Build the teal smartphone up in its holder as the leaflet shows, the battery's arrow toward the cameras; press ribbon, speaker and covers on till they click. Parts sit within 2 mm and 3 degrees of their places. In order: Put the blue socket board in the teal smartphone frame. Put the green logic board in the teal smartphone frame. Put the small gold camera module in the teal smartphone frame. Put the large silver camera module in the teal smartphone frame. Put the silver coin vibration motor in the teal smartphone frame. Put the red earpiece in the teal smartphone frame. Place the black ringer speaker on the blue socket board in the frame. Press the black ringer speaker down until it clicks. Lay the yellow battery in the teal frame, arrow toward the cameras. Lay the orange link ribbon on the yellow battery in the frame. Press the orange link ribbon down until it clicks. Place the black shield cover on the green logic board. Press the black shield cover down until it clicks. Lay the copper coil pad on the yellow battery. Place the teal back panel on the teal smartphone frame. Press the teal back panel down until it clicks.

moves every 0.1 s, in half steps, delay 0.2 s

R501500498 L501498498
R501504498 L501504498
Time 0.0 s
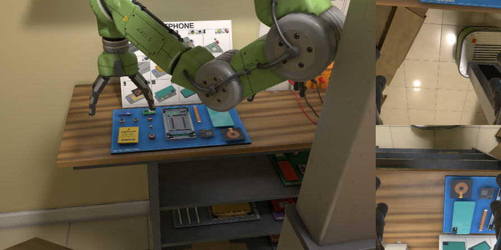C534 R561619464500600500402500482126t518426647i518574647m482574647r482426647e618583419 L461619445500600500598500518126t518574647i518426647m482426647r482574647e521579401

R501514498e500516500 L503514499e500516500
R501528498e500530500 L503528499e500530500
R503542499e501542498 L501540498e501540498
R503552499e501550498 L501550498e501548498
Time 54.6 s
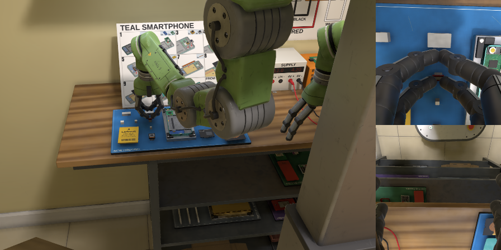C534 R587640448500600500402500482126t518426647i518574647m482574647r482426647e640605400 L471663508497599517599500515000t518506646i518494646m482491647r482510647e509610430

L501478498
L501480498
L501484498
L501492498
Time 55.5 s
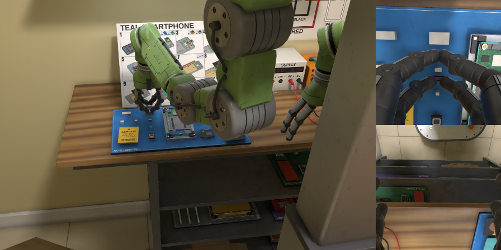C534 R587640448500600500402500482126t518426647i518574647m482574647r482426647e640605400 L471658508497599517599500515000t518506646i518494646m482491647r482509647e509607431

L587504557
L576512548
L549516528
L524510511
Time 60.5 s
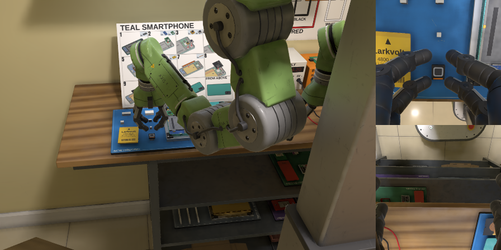C534 R587640448500600500402500482126t518426647i518574647m482574647r482426647e640605400 L474660484498598517599500514015t518515647i518485647m482484647r482516647e517612410

L501508498
L501518498
L501522498
L500518500
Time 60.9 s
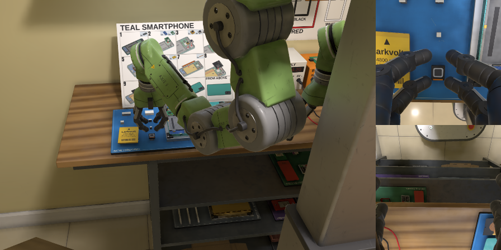C534 R587640448500600500402500482126t518426647i518574647m482574647r482426647e640605400 L474662483498599517599500514015t518515647i518485647m482484647r482516647e518613410

L500512500
L501508498
hold
hold
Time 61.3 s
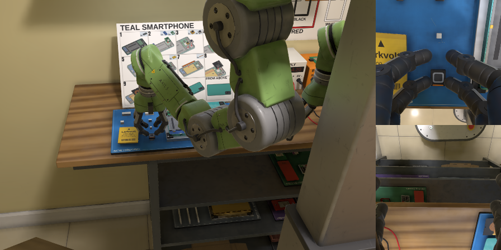C534 R587640448500600500402500482126t518426647i518574647m482574647r482426647e640605400 L474665484498599517599500514015t518515647i518485647m482484647r482516647e518614410

hold
Lt500494500i500505500m500506500r500495500
hold
Lt500494500i500505500r500495500
Lt500494500i500506500m500506500r500494500
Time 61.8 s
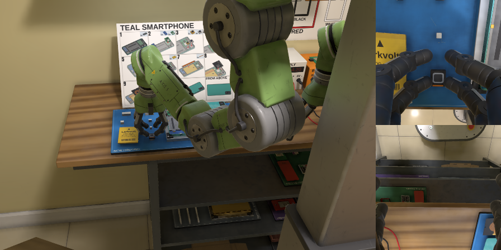C534 R587640448500600500402500482126t518426647i518574647m482574647r482426647e640605400 L474665484498599517599500514007t518511647i518488647m482488647r482513647e518614410

Lt500494500i500505500m500506500r500499500
Li500506500m500502499r500499499
Lt500498498i500504498m500506497r500493497
Lt500495496i500509495m500511494r500488495
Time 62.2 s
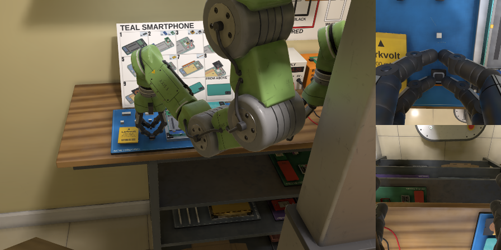C534 R587640448500600500402500482126t518426647i518574647m482574647r482426647e640605400 L474665484498599517599500514000t518506647i518492648m482490648r482513647e518614410

L501500498t500492495i500513493m500515493r500483493
L501496498m500516493
L500492500
L500486500
L501482498
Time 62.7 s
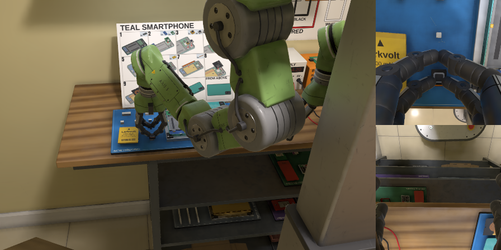C534 R587640448500600500402500482126t518426647i518574647m482574647r482426647e640605400 L474664483498599517599500514000t518505646i518494646m482490647r482512647e518614410

L501478498
L500476500
L501480498
L501486498
